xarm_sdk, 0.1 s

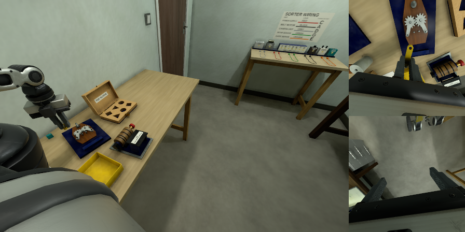R 302 -295 466, 0 0 -100, 0 100 0, 110. L 172 627 155, 0 -1 -100, 87 -49 0, 12. Base. Head 34 42. Camera 109 47 540, 62 42 -66, 57 -82 0
right.set_servo_cartesian([302.1, -295.5, 466.0, 180.0, 0.0, 180.0])
right.set_gripper_position(850)
left.set_servo_cartesian([171.6, 626.8, 154.9, 180.0, 0.4, 60.9])
left.set_gripper_position(92)
base.move(0.0, 0.0, 0.0)
head.move(34.4, 41.6)

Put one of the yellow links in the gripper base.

right.set_servo_cartesian([302.1, -295.1, 466.1, 180.0, 0.0, 180.0])
left.set_servo_cartesian([193.5, 640.5, 116.7, 180.1, 0.2, 60.9])
left.set_gripper_position(2)
base.move(-0.1, 0.0, 0.0)
head.move(34.4, 41.5)
